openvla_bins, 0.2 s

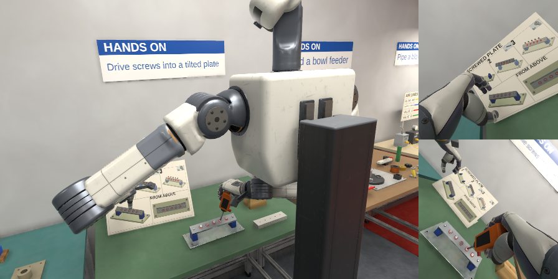R 69 253 988, -17 74 65, -61 -60 52, 34, tips 2 23 122, 23 69 125, 7 77 126, -13 66 121, -28 68 109. L -347 266 1047, -11 78 61, 34 61 -71, 50, tips 15 -14 124, 23 -79 126, 6 -79 125, -10 -40 66, -21 -39 59. Base. Camera 701, -5 -97 -26

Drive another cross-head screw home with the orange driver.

129 127 128 131 109 112 53 128 128 128 128 128 128 128 128 128 128 128 128 128 128 128 128 128 128 128 128 128 133 128 128 128 128 128 128 128 128 128 128 128 128 128 128 128 128 128 128
